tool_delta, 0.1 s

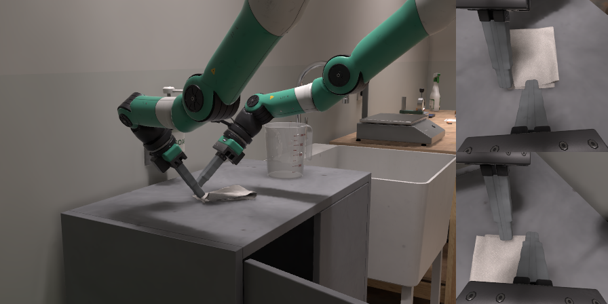R -78 299 1242, -64 74 -22, -33 0 94, 0. L -71 303 1196, 53 81 26, 46 -1 -89, 0. Base. Camera 325, 0 17 99, 100 1 0

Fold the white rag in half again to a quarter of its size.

R494499505501499500500 L496500505500500500501 B500500500
